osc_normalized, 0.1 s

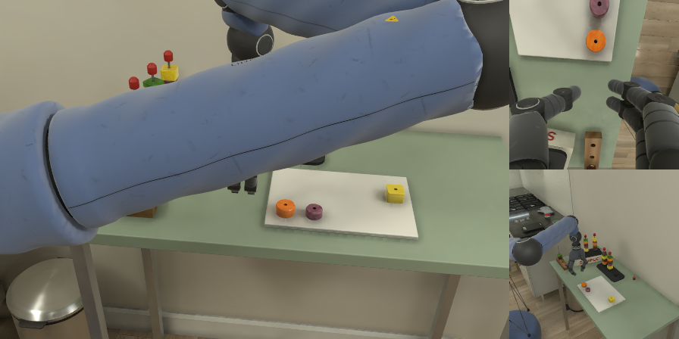R 514 -546 95, -2 3 -100, -100 9 2, 41, tips 0 -32 177, 15 31 178, -15 31 178. Base. Camera -336 -565 674, 83 0 -56, 1 -100 1

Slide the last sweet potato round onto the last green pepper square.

[-0.006, -0.115, -0.013, 0.000, 0.000, 0.000, 0.47, 0.000, 0.000, 0.000, 0.000, 0.000, 0.000, 0.000, 0.000, 0.000, 0.000, 0.000, 0.000]
